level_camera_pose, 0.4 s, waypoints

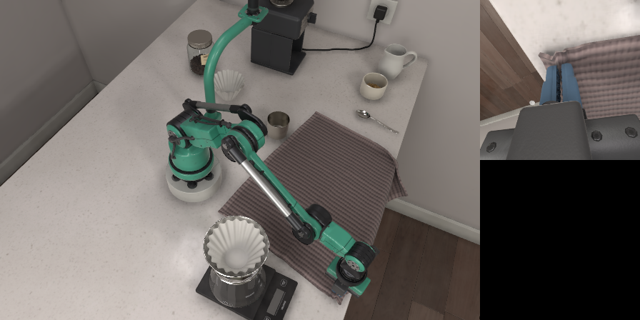R 210 814 262, 0 100 0, -76 0 65, 3. Camera 841, 0 80 60, 100 0 0
R553704315500600500424500565003

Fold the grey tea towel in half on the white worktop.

R551696317500600500423500564000
